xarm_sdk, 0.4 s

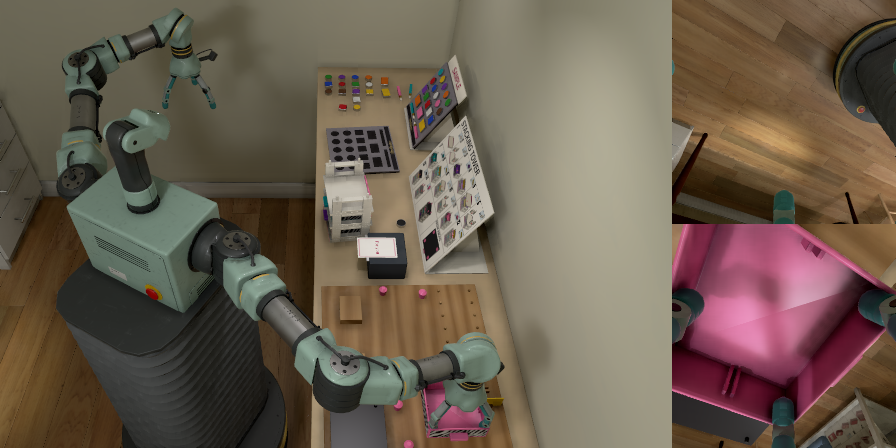R 85 -749 147, 0 0 -100, -86 -50 1, 109, tips 0 -64 147, 53 30 148, -53 30 148. L 561 328 309, 0 0 -100, 0 -100 0, 142, tips 0 82 147, 71 -41 147, -71 -41 147. Base. Camera -562 -766 1391, 60 31 -74, 48 -88 2
right.set_servo_cartesian([84.9, -749.5, 147.0, 179.7, -0.2, -59.7])
right.set_gripper_position(650)
right.move_thumb(0.0, -64.4, 147.4)
right.move_index(53.5, 30.1, 148.2)
right.move_middle(-53.2, 30.1, 148.0)
left.set_servo_cartesian([560.7, 327.9, 308.7, -180.0, 0.1, 0.1])
left.set_gripper_position(850)
left.move_thumb(0.0, 82.0, 146.6)
left.move_index(71.1, -41.0, 146.5)
left.move_middle(-71.1, -41.0, 146.5)
base.move(0.0, 0.0, 0.0)

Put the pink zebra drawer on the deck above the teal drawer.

right.set_servo_cartesian([90.9, -743.3, 148.8, 179.8, 0.0, -59.7])
right.set_gripper_position(850)
right.move_thumb(0.0, -85.5, 141.4)
right.move_index(80.9, 47.2, 137.3)
right.move_middle(-80.8, 47.5, 137.1)
left.set_servo_cartesian([560.9, 327.7, 308.7, -180.0, 0.1, 0.0])
base.move(-0.2, -0.1, 0.0)
